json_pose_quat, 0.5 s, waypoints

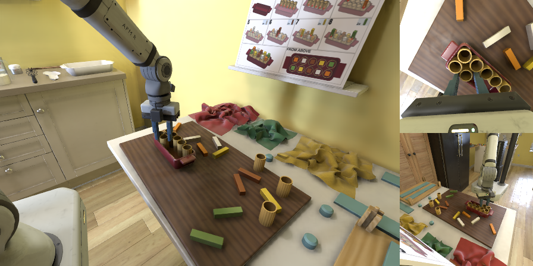R 446 212 75, 0 0 -100, 77 -64 0, 35. Camera 285 -316 404, 43 75 -51, 87 -50 1
{"arm": {"position": [0.446, 0.212, 0.075], "rotation": [0.002, -0.906, -0.424, -0.001], "gripper": 0.035}}

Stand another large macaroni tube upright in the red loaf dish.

{"arm": {"position": [0.504, 0.149, 0.113], "rotation": [0.002, -0.906, -0.424, -0.002]}}
